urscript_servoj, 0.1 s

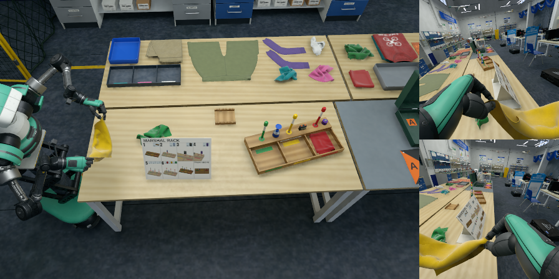R joints 49 50 -5 122 60 -88 58, 514 -230 379, 29 50 -82, 95 -25 18, 0, tips 12 40 124, 17 51 125, 6 45 63, -10 43 56, -22 42 50. L joints 118 47 -90 116 62 -62 97, 539 33 386, 29 -48 -83, -96 -17 -24, 0, tips 16 -39 123, 17 -52 124, 7 -45 63, -10 -43 56, -22 -42 51. Torso joints 259. Base. Camera 1101 -983 1725, 3 53 -84, 100 -4 0
servoj([0.8502, 0.8771, -0.0897, 2.1231, 1.0399, -1.5279, 1.0203]) # right
rq_move(255) # right
set_thumb([0.012, 0.040, 0.124]) # right
set_index([0.017, 0.051, 0.125]) # right
set_middle([0.006, 0.045, 0.063]) # right
set_ring([-0.010, 0.043, 0.056]) # right
set_little([-0.022, 0.042, 0.050]) # right
servoj([2.0655, 0.8276, -1.5747, 2.0228, 1.0872, -1.0842, 1.6844]) # left
rq_move(255) # left
set_thumb([0.016, -0.039, 0.123]) # left
set_index([0.017, -0.052, 0.124]) # left
set_middle([0.007, -0.045, 0.063]) # left
set_ring([-0.010, -0.043, 0.056]) # left
set_little([-0.022, -0.042, 0.051]) # left
set_torso([0.259])
set_base([0.000, 0.000, 0.0000])

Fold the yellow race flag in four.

servoj([0.8085, 0.8862, -0.0546, 2.1195, 1.0714, -1.5195, 0.9969]) # right
set_thumb([0.020, 0.078, 0.104]) # right
set_index([0.025, 0.013, 0.102]) # right
set_ring([-0.011, 0.043, 0.056]) # right
set_little([-0.021, 0.041, 0.051]) # right
servoj([2.1268, 0.7319, -1.5897, 1.9916, 1.0596, -1.2299, 1.6851]) # left
rq_move(254) # left
set_thumb([0.020, -0.073, 0.105]) # left
set_index([0.023, -0.021, 0.105]) # left
set_middle([0.006, -0.045, 0.063]) # left
set_little([-0.021, -0.041, 0.052]) # left
set_base([0.000, 0.000, -0.0005])
